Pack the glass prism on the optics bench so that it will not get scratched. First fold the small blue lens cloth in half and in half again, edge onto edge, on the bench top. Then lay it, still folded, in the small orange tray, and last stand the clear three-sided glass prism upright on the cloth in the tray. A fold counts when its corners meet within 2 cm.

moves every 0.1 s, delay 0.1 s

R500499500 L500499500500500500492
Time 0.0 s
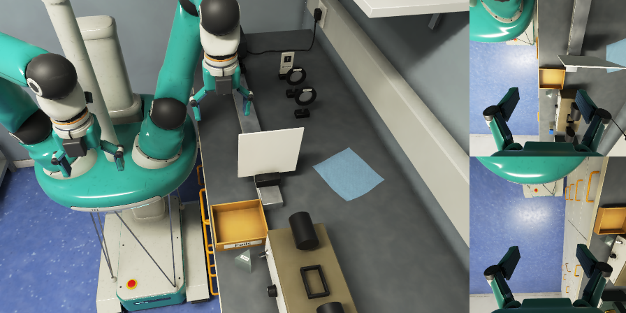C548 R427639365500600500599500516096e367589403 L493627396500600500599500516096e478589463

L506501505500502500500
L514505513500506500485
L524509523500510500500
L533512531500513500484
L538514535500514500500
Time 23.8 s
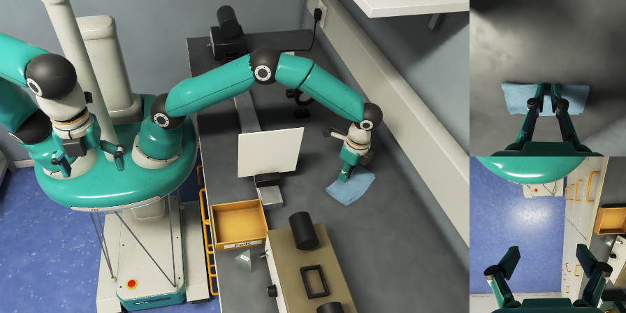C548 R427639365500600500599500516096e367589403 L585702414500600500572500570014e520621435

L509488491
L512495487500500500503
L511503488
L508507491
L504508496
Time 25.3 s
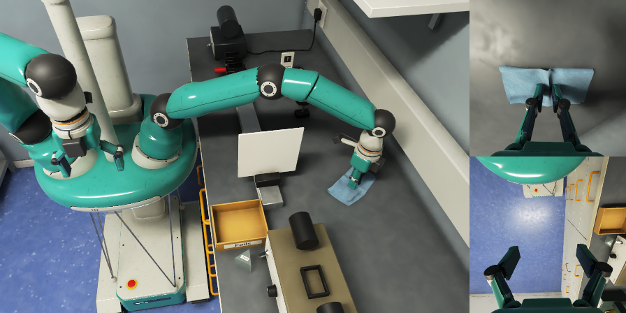C548 R427639365500600500599500516096e367589403 L591702408500600500572500570014e524629431

L500500500500500501494
L500492500
L500483500501500499495
L499475500503500496500
L497474500507500493500
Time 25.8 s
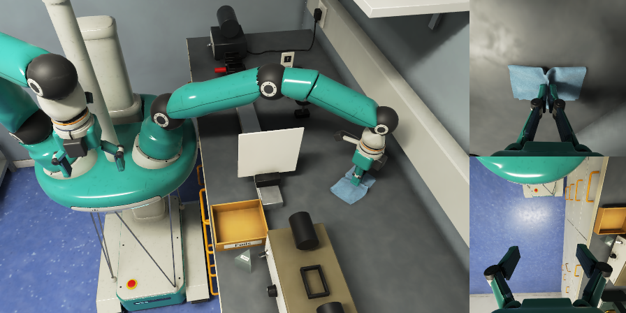C548 R427639365500600500599500516096e367589403 L591697408502600502572497570002e523627430

L498477499512500488500
L498479499516500484500
L498479499517500483500
L498479499516500483500
L499483499513500486500
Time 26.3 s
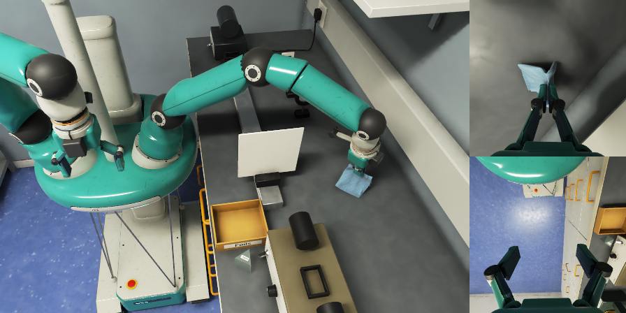C548 R427639365500600500599500516096e367589402 L590686407528592528566461564002e514615427

L499488499510500489500
L499493500507500494500
L500496500503500497500
L500498500501500499500
hold
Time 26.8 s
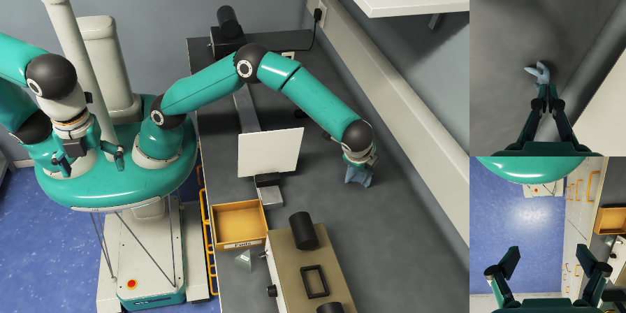C548 R427639365500600500599500516096e367589403 L590682407538585537561447559002e511613425

hold
L500499501
hold
hold
hold
L500499501
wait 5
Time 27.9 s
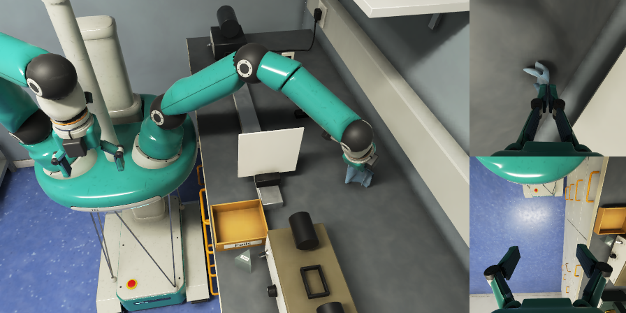C548 R427639365500600500599500516096e367589403 L590682407538585537561447559002e511613425

hold
hold
hold
hold
hold
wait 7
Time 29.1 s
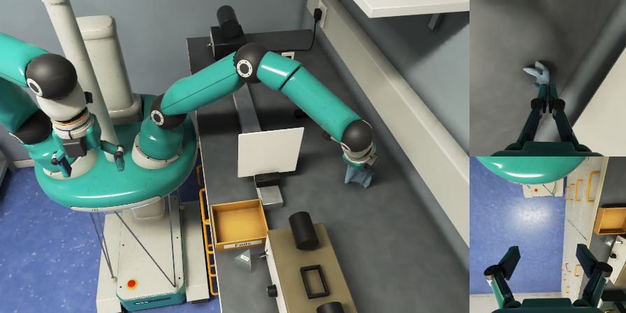C548 R427639365500600500599500516096e367589403 L590682407538585537561447559002e511613425

hold
hold
hold
hold
hold
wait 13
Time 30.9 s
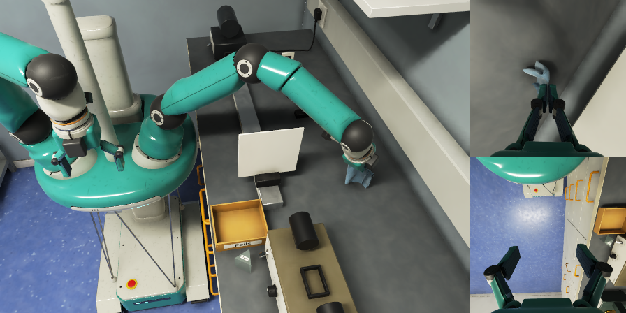C548 R427639365500600500599500516096e367589403 L590682407538585537561447559002e511613425

hold
hold
hold
hold
hold
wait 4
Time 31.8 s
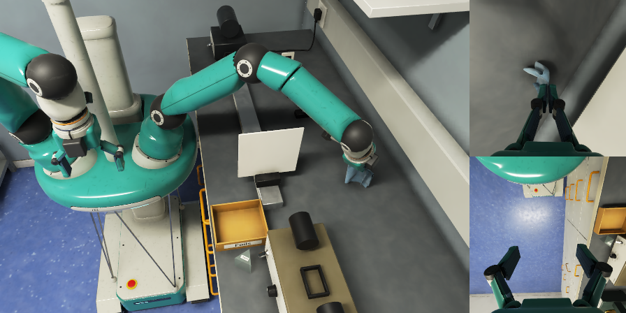C548 R427639365500600500599500516096e367589403 L590682407538585537561447559002e511613425

hold
hold
hold
hold
hold
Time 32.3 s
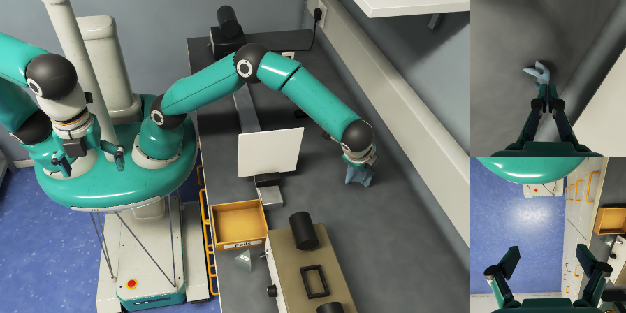C548 R427639365500600500599500516096e367589403 L590682407538585537561447559002e511613425

hold
hold
hold
hold
hold
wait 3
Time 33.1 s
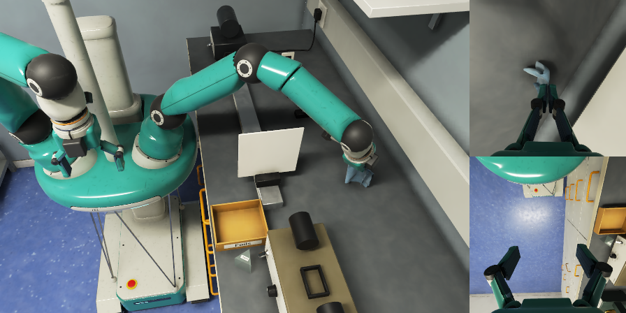C548 R427639365500600500599500516096e367589403 L590682407538585537561447559002e511613425

hold
hold
hold
hold
hold
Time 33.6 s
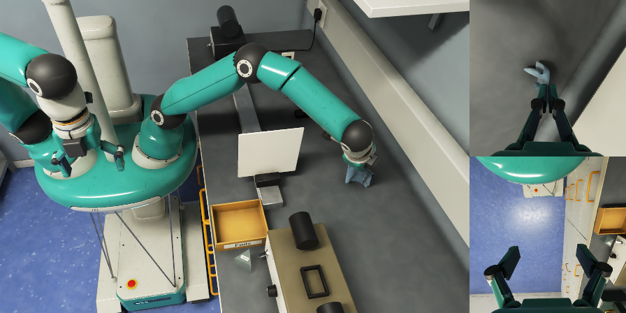C548 R427639365500600500599500516096e367589403 L590682407538585537561447559002e511613425

hold
hold
L496502496504500496500
L490505491508500492500
L485507485508500492500
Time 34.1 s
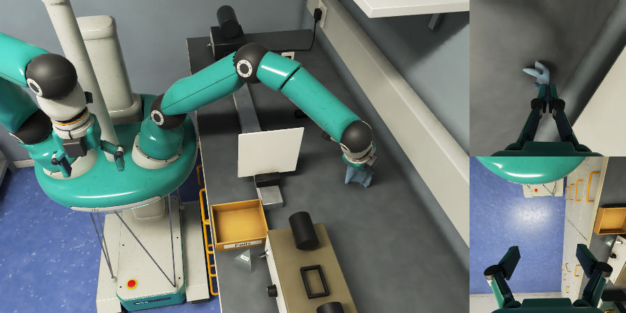C548 R427639365500600500599500516096e367589403 L589683407540583539560445558002e511612425

L482508482504500495500
L480509481501500499500
L480510481499500501500
L480512482497500503500
L481514483495500506500
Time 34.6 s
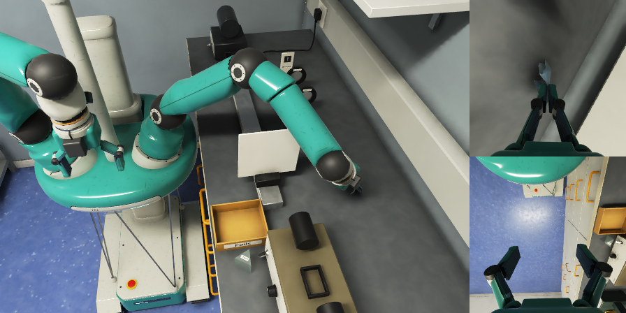C548 R427639365500600500599500516096e367589403 L580688397546577544555437554002e508612419

L483516484491500509500
L485517485488500512500
L488516489487500514500
L491515492487500514500
L493513494488500512500
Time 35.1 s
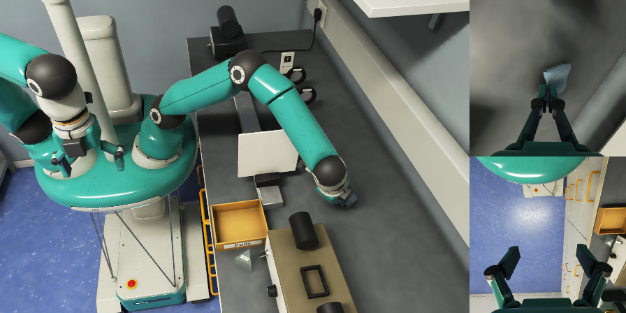C548 R427639365500600500599500516096e367589403 L571697389531590531565456563002e509613419

L495510495489500510512
L497504497493500506500
L498499499498500502520
hold
L499496500499500501511
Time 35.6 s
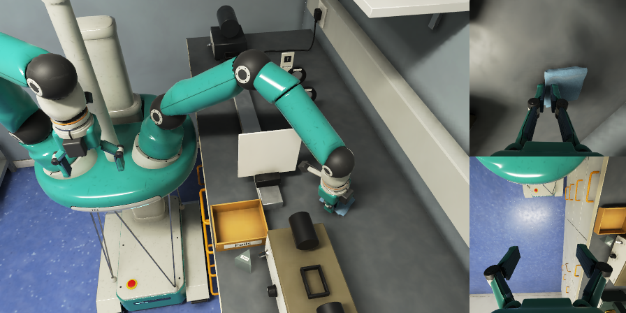C548 R427639365500600500599500516096e367589403 L569701387518597517570476568015e511614421

L498491499497500503500
L498485499495500506500
L500481498492500508500
L503480498491500509503
L505482499492500508500
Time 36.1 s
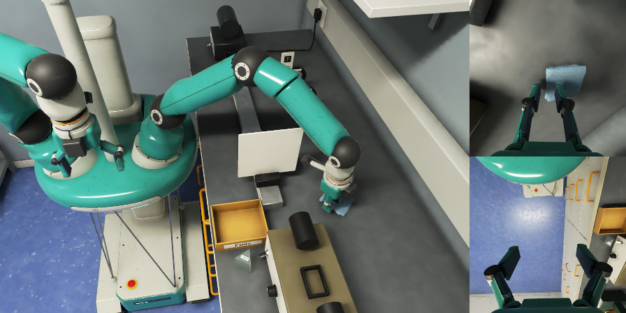C548 R427639365500600500599500516096e367589403 L568696386510599510571486569026e510613423

L505486500494500507500
L504491500496500504500
L502495500498500502500
hold
hold
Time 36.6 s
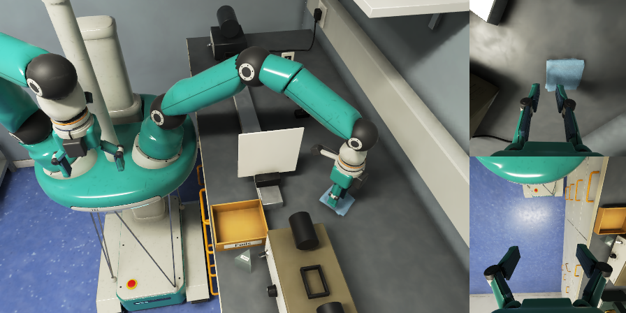C548 R427639365500600500599500516096e367589403 L570690385500600500572500570029e512614424

hold
L500509505500499500500
L500518509
L500522508500499500500
L500521504
